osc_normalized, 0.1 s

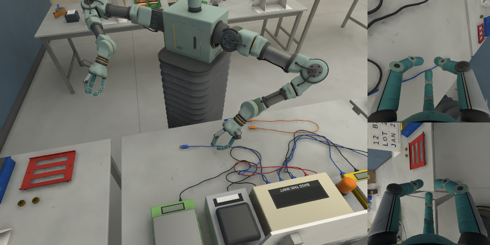R 502 -334 224, 74 0 -67, -67 0 -74, 27, tips 0 -21 146, 19 11 147, -18 11 147. L 358 325 71, 63 -37 -68, 58 -35 73, 26, tips 0 22 147, 18 -11 146, -18 -11 147. Base. Camera 946 556 934, -54 -38 -75, -55 84 -4

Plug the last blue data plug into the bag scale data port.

[0.000, 0.000, 0.000, 0.000, 0.000, 0.000, 0.62, 0.000, 0.000, 0.000, 0.000, 0.000, 0.000, 0.000, 0.000, 0.000, 0.000, 0.000, 0.000, 0.000, 0.000, 0.000, 0.63, 0.000, 0.000, 0.000, 0.000, 0.000, 0.000, 0.000, 0.000, 0.000, -0.009, 0.000, -0.076]
